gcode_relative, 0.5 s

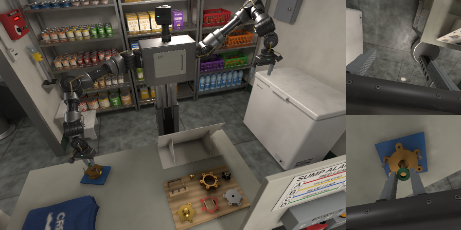R 469 -597 129, 0 0 -100, -36 -93 0, 27. L 370 519 481, 0 0 -100, 0 -100 0, 110. Base. Camera 1245 -258 1023, -76 18 -63, 25 97 -4

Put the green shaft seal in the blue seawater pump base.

T1 G91 G1 X0.5 Y0.4 Z-7.0 A0.0 B0.0 C0.0 S0.0
